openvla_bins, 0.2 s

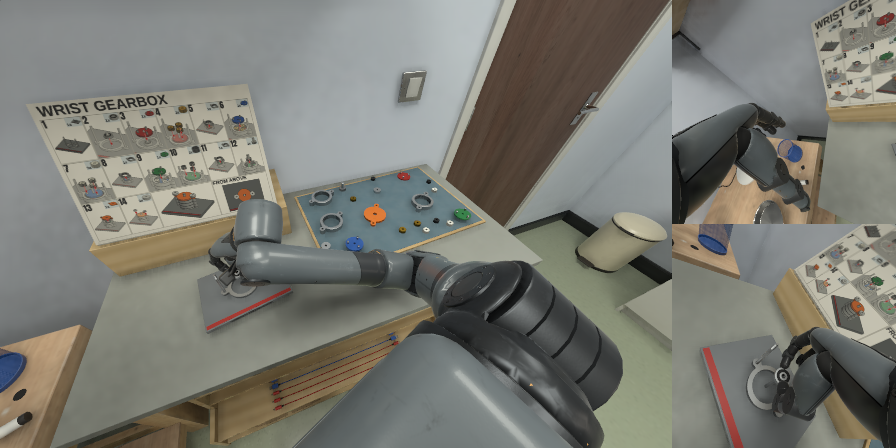R -230 112 543, -1 70 71, -90 -33 30, 10, tips 17 28 108, 25 62 110, 6 45 64, -14 43 57. L -437 35 204, 0 71 71, 88 33 -34, 96, tips 17 13 122, 29 -106 123, 6 -107 125, -18 -107 121. Base. Head -38 45. Camera 531, 0 -71 -71

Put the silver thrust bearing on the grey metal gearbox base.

129 130 127 128 128 128 0 128 128 128 128 128 128 128 128 128 128 128 128 128 128 128 128 128 128 255 128 128 128 128 128 128 128 128 128 128 128 128 128 128 128 128 128
